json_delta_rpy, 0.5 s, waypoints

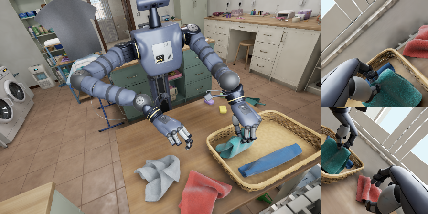R 672 -159 124, 39 18 -90, 82 39 43, 40, tips 15 19 124, 24 74 125, 6 75 125, -10 40 66, -22 39 59. L 734 58 103, 10 -1 -99, -99 3 -10, 3, tips 18 -41 122, 23 -60 125, 6 -58 124, -10 -43 56, -22 -41 51. Base. Camera 1017 -300 584, -78 19 -59, 34 93 -15

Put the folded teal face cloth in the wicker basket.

{"right": {"position": {"x": -13.4, "y": 13.0, "z": 1.7}, "rotation": {"roll": 3.0, "pitch": -4.0, "yaw": 12.3}, "grip": 0.41, "thumb": {"thumb_x": 0.1, "thumb_y": -0.1, "thumb_z": 0.0}, "index": {"index_x": -0.5, "index_y": -0.8, "index_z": 0.0}, "middle": {"middle_x": 0.5, "middle_y": 0.0, "middle_z": 0.0}, "ring": {"ring_x": 0.0, "ring_y": -0.7, "ring_z": -0.5}, "little": {"little_x": 0.3, "little_y": 0.1, "little_z": -0.4}}, "left": {"position": {"x": -18.2, "y": 14.7, "z": 49.5}, "rotation": {"roll": 0.3, "pitch": -0.7, "yaw": 0.0}, "grip": 0.00, "thumb": {"thumb_x": -0.1, "thumb_y": -18.0, "thumb_z": -8.3}, "index": {"index_x": -2.0, "index_y": 13.2, "index_z": -5.0}, "middle": {"middle_x": -0.6, "middle_y": 10.5, "middle_z": -5.0}, "ring": {"ring_x": -0.2, "ring_y": -0.1, "ring_z": 0.0}, "little": {"little_x": 0.4, "little_y": 0.0, "little_z": 0.0}}}
